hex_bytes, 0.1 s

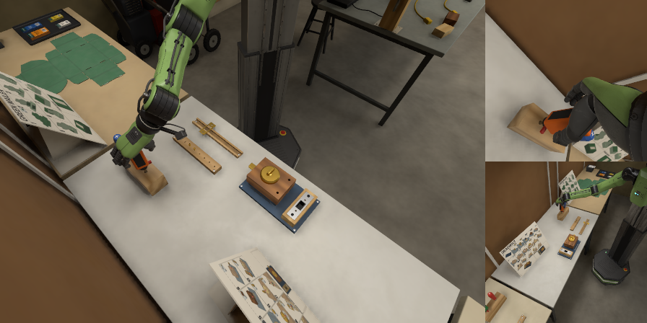R -311 619 419, -25 93 27, -73 0 -68, 68, tips 15 5 124, 21 88 126, 4 89 126, -12 89 122. Base. Camera 806, 0 84 54, 100 -1 0

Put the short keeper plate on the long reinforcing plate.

83C80379B7FB81E808492800800800800800800800800800800800800800800800
